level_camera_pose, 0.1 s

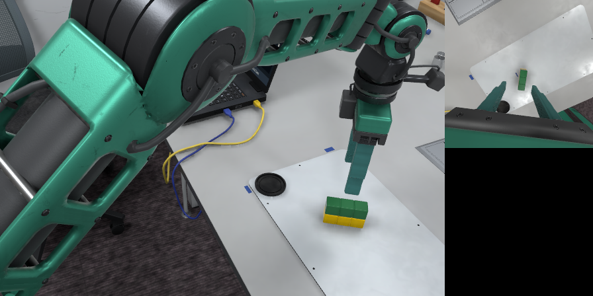R 233 544 564, 0 100 0, -21 0 -98, 70. Camera 667, 0 66 75, 100 0 0
R558636391500600500479500402070

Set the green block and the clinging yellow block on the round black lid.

R558641389500600500480500402070
